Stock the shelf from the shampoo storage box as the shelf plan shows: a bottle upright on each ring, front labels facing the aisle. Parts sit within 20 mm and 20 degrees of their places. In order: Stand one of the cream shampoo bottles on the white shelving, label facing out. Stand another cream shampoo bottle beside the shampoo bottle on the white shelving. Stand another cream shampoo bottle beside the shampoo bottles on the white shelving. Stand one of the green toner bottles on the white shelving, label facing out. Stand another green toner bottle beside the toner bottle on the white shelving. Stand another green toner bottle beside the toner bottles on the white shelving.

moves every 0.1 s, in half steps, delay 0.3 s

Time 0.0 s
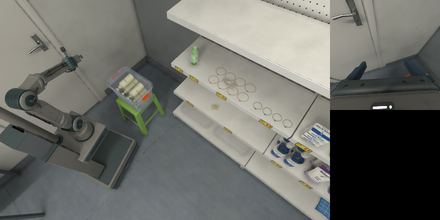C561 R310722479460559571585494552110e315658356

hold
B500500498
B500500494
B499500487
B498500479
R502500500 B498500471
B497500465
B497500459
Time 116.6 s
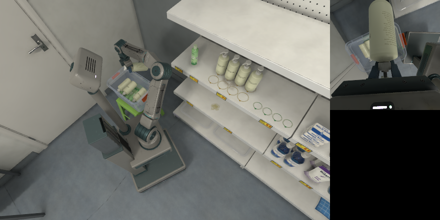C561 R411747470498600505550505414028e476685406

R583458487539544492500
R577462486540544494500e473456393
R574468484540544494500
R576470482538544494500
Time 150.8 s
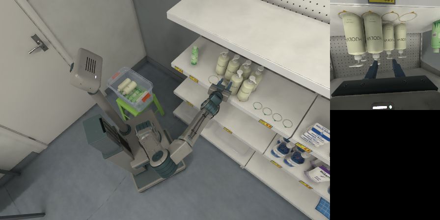C561 R565708400554523581417504555041e479690286

R376540564453470509500
R376542564459466506500
R374544564464462504500
R378544564468458501500
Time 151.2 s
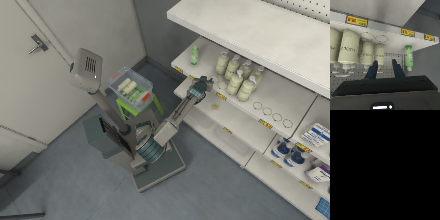C561 R537716415536558573407513535041e465673301

R380544563470456501500e525482555
R381546565473452498500e528482562
R382548563477450497500
R384548561479448495500
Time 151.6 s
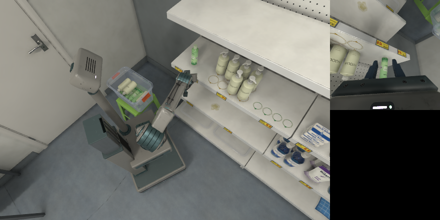C561 R515723427518573565402517509041e467670308

R384548561481448495500
R384548559485446492500
R386550558488446490500
R389548554492444489500e504490592
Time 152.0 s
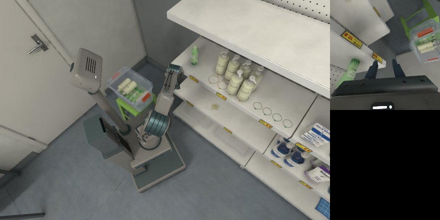C561 R491733440499583555406518471041e473666322

R391546552495444491500e500494591
R396546547498444490500e503500587
R396546545503444491500e507506586
R397544540507442493500e521514584
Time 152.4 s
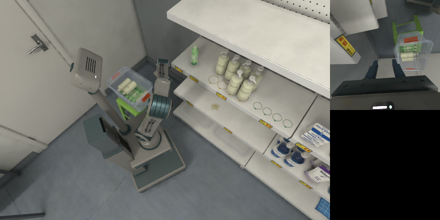C561 R468744452485588545426520436041e476664340

R400544536509442495500e537526583
R402546532507442495500
R395546529505442493500
R387548526500444488500
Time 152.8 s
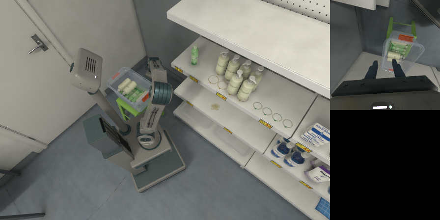C561 R446753461474589538458525413041e478665358

R382548521497446482500
R381546517494448477500
R383544514495450470500
R385544514497452466500
